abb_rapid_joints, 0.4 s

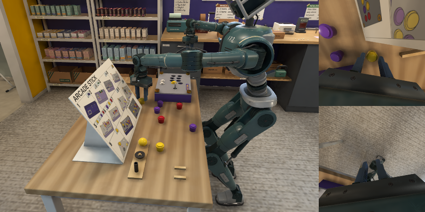R joints 113 95 -102 124 -85 100 82, 310 -409 123, 0 0 -100, -79 -61 0, 25. L joints 95 29 -107 69 -81 79 -77, 573 193 37, 0 0 -100, 90 -43 0, 39. Torso joints 326. Base. Camera 378 1232 572, 8 -87 -49, -100 -10 0
T_ROB_R: MoveAbsJ [113.2,95.0,-101.8,124.3,-85.1,100.5,82.5], vmax, fine, tool0;
T_ROB_R: g_MoveTo 24.6;
T_ROB_L: MoveAbsJ [95.2,28.7,-106.5,69.0,-80.6,78.7,-76.6], vmax, fine, tool0;
T_ROB_L: g_MoveTo 39.2;
Set_torso [326.1];
Set_base [0.0,0.0,0.0];

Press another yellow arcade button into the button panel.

T_ROB_L: MoveAbsJ [95.2,28.8,-106.6,69.2,-80.6,78.6,-76.5], vmax, fine, tool0;
T_ROB_L: g_MoveTo 1.4;
Set_base [0.1,0.1,0.0];
